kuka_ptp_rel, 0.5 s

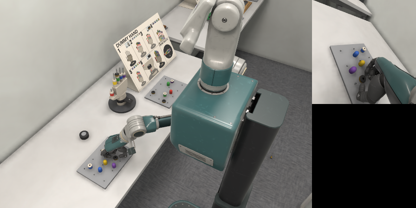R joints 7 20 -46 106 9 -60 18, 414 32 775, 0 0 -100, 84 54 0, 19, tips 17 23 106, 17 71 108, 6 43 74, -10 40 66, -21 39 59. Torso joints 778. Base. Camera -84 523 1809, 35 -60 -71, -86 -50 0

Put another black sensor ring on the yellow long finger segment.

PTP_REL {A1 -0.02, A2 -0.02, A3 -0.03, A4 -0.65, A5 0.01, A6 0.65, A7 -0.08}
GRIP(19.2)
